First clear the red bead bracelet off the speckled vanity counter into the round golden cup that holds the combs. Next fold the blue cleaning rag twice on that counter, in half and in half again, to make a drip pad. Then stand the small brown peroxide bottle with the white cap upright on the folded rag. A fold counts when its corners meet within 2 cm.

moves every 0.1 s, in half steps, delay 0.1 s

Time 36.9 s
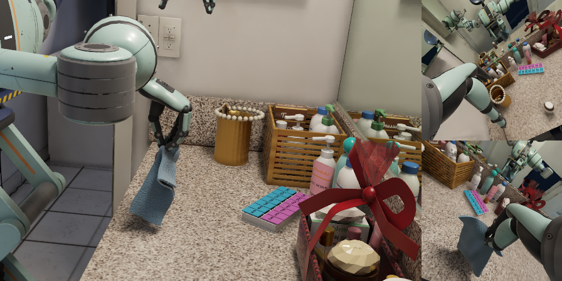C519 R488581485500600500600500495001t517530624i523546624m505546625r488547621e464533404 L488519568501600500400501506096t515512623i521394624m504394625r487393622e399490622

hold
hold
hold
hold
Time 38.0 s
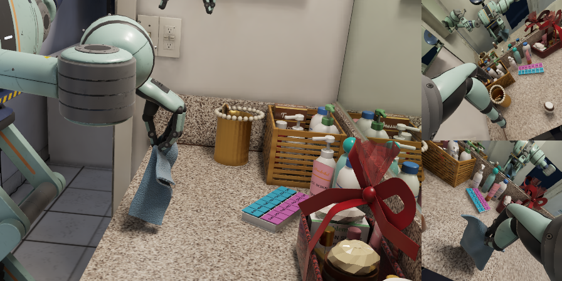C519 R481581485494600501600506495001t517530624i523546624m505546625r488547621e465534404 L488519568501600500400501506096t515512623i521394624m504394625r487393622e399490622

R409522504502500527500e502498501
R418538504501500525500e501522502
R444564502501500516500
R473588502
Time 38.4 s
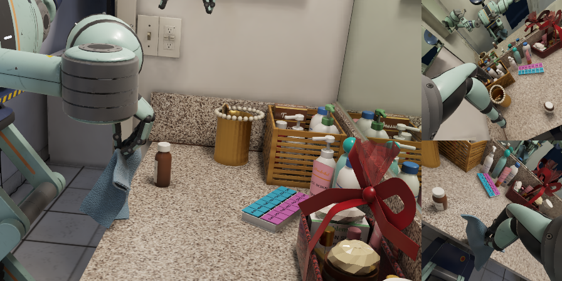C519 R462588486476597502597524495001t517529624i523546624m505545625r488547621e465537406 L488519568501600500400501506096t515512623i521394624m504394625r487393622e399490622

R496594501499498498500
R516588499498500492500
R548562498498500480500
R574538496499500469500
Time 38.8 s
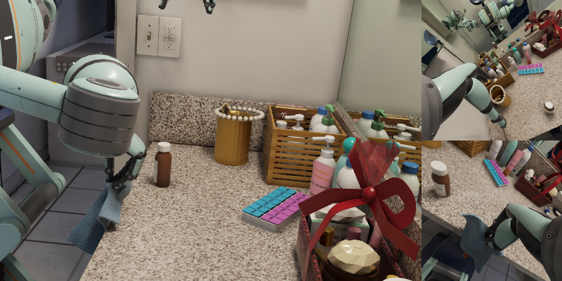C519 R464608486479598501598521495001t517530624i523546624m505545625r488547621e464547407 L488519568501600500400501506096t515512623i521394624m504394625r487393622e399490622

R580526495499500469500
R574524494499500475500
R564524497500500485500
R556526498500500494500
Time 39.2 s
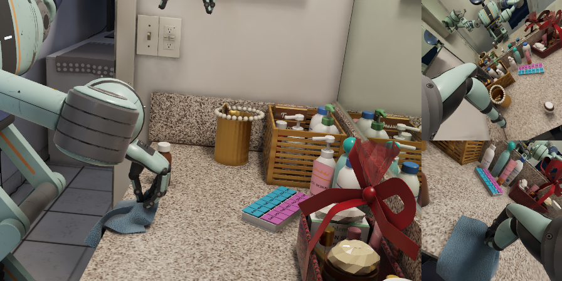C519 R484616485499600500600501495001t517530624i523546624m505546625r488547621e464548406 L488519568501600500400501506096t515512623i521394624m504394625r487393622e399490622

R547524496
R537522497
R518512499
hold
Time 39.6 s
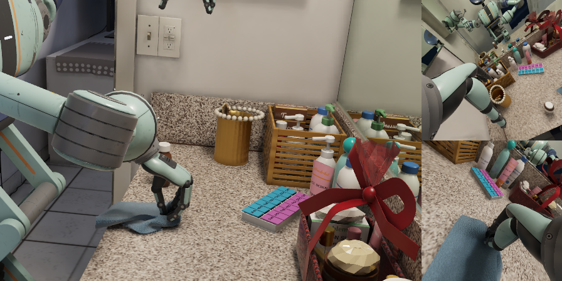C519 R492620485500600500600500495001t517530624i523546624m505546625r488547621e464549406 L488519568501600500400501506096t515512623i521394624m504394625r487393622e399490622

R498498501
hold
hold
hold
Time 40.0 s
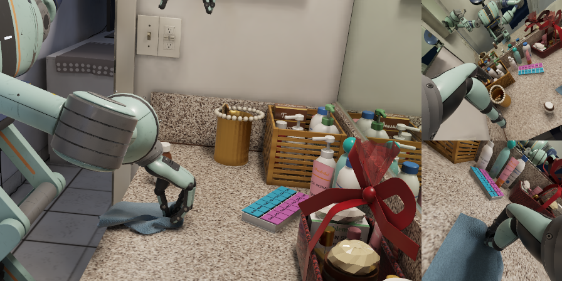C519 R492620485500600500600500495001t517530624i523546624m505546625r488547621e464549406 L488519568501600500400501506096t515512623i521394624m504394625r487393622e399490622

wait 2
R510498499t501526491i497488494m500494496
R525498499t501529489i496486493m500493496r500501500
R525496499t501520493i499495497m500501498r499507501
R516496499t500502499i501512501m500518502r499516501
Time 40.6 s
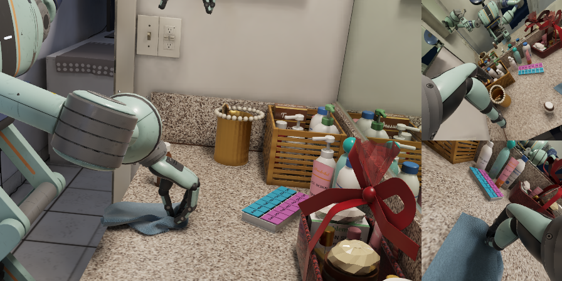C519 R496620485500600500600500495000t516531624i521548625m503545624r488547621e464549406 L488519568501600500400501506096t515512623i521394624m504394625r487393622e399490622

R508494500t499489500i500524500m501523501r499522502
R504492501t499485501i499521501m501523501r500520500
R502494499i499517500r501512499
Rt500495500i500506500r501506499
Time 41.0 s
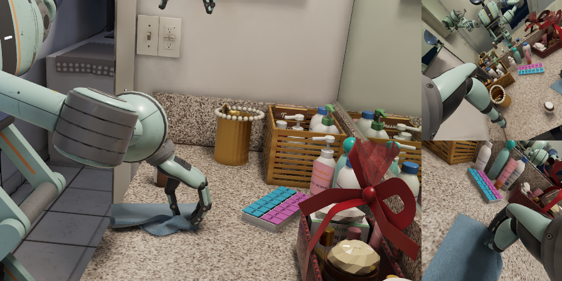C519 R498619485500600500600500495034t515522624i521570626m504571626r487571623e464548406 L488519568501600500400501506096t515512623i521394624m504394625r487393622e399490622

hold
R496494501t500502500i500498500m500499500r500499500
R490478501t500498500i500502500m500502500r500502500
R482458501t500494500i500506500m500506500r500506500
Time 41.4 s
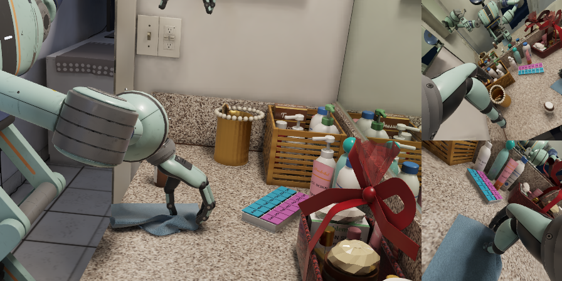C519 R498618484500600500600500495039t515520624i521573626m504574626r487574622e464547405 L488519568501600500400501506096t515512623i521394624m504394625r487393622e399490622

R475440501t500491500i500509500m500509500r500510500
R473430502t500492500i500508500m500508500r500508500
R476436503
R482452501500500500500
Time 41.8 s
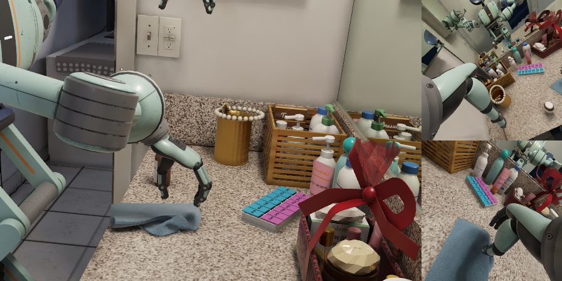C519 R494605485500600500600500495057t515511624i521583626m504583626r487584622e464539404 L488519568501600500400501506096t515512623i521394624m504394625r487393622e399490622

R490474501
R494492500
hold
hold
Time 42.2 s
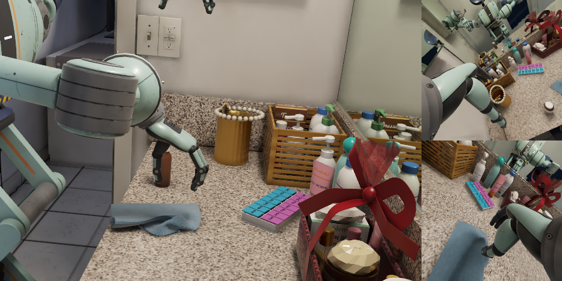C519 R492601485500600500600500495059t515510624i521584626m504584626r487584622e464538404 L488519568501600500400501506096t515512623i521394624m504394625r487393622e399490622

R494502502499512498500t500503500i500499500m500498500r500498500
R490504503499528498500m500499500
R484508503498542499500t500509500i500497500m500498500
R480512504497552497500t500501500i500498500e514518554
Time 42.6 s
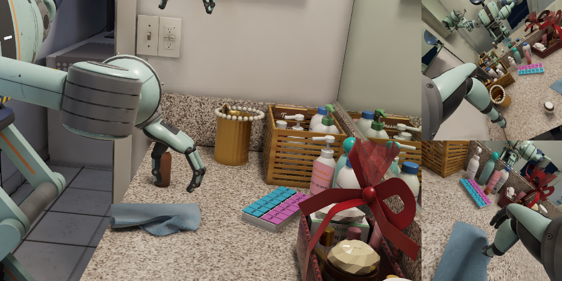C519 R490602485502600499596498471052t515515624i521582626m504583626r487582622e466540409 L488519568501600500400501506096t515512623i521394624m504394625r487393622e399490622

R480514504497558497500e516490568
R480512504497560497500e516468573
R480510502496560495500t500498500e511466572
R480514502496560495500e508470569
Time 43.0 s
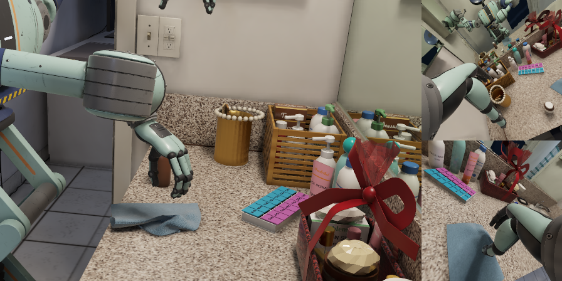C519 R487605485504600496577495436054t515513624i521582626m504582626r487582622e469535425 L488519568501600500400501506096t515512623i521394624m504394625r487393622e399490622

R482518501497560497500e504472568 Le517484488
R484524503497560497500e500482563
R486534502497558497500e499532544
R487542500496554499500e496586522
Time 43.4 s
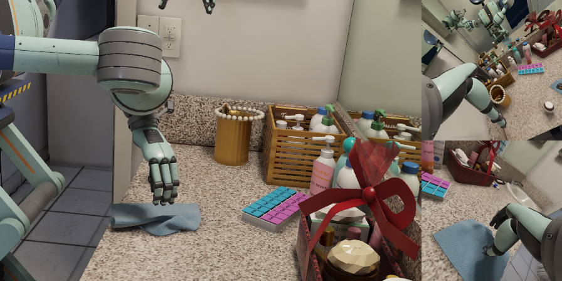C519 R484611486504600492540491409054t515513624i521582626m504582626r487582622e470533438 L488519568501600500400501506096t515512623i521394624m504394625r487393622e399489622

R489544497496542499500e494592506
R493536498498530499500e492564509
R494532500499516498500e494542506
R496528501e495530504
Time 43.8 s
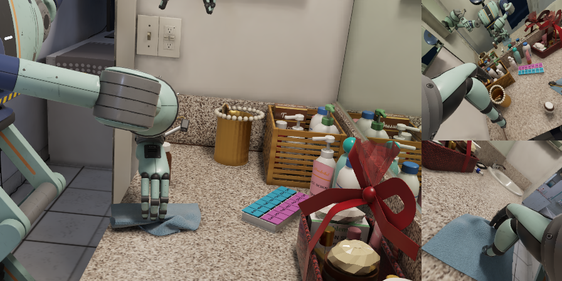C519 R482620485502599489517489402054t515512624i521582626m504582626r487582622e468548440 L489519568501600500400501506096t515512623i521394624m504394625r487393622e399490622

R498516501e497518503
hold
R498504499
Rm500499499
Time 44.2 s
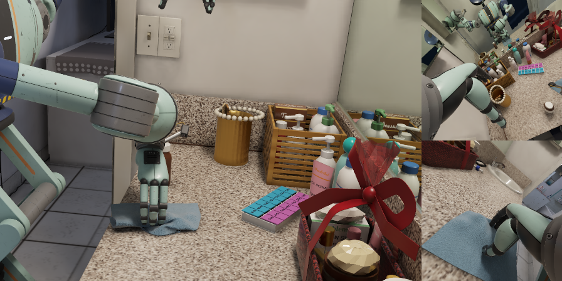C519 R482621485502599490517489402054t515513624i521582626m504582626r487582622e468550440 L488519568501600500400501506096t515512623i521394624m504394625r487393622e399490622

R496502499498496501500
R494504500498480501500i500499500
R492504500500462500500e502494491
R489504499500452500500e503484491
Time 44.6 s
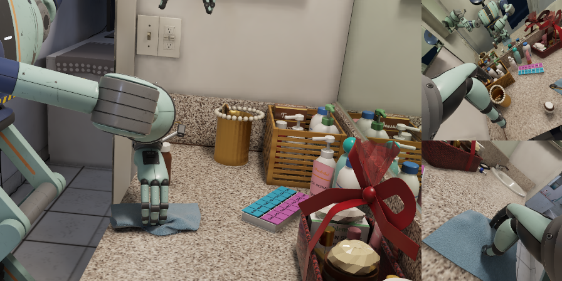C519 R482621486504599490531490405053t516513624i521581626m504581625r487582622e468549438 L488519568501600500400501506096t515512623i521394624m504394625r487393622e399490622

R489504499498448501500m500500501e505468490
R489504499498446501500t498498501m500501501
R490504501498446501500t497498501
R490504501498448501500t497497500i500499499
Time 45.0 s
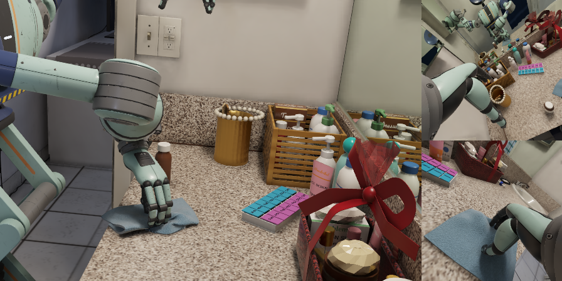C519 R481621486508599493565489425052t517514625i521581626m504581625r487582622e469541436 L488519568501600500400501506096t515512623i521394624m504394625r487393622e399490622

R487504500498448501500t496497500
R479506500498446501500t496496500
R471504500498446501500
R465504500498446501500
